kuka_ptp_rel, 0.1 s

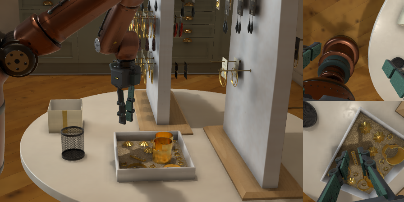R joints 13 128 -43 132 104 -44 -23, 331 -557 145, 0 -1 -100, 71 -70 0, 24. L joints 81 22 -50 119 90 -115 110, 426 -70 270, 0 0 -100, 0 -100 0, 138. Torso joints 358. Camera -1222 -460 749, 94 -11 -33, -11 -99 3

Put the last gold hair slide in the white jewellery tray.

R: PTP_REL {A1 0.43, A2 -5.95, A3 4.41, A4 -1.29, A5 -2.72, A6 -6.64, A7 3.34}
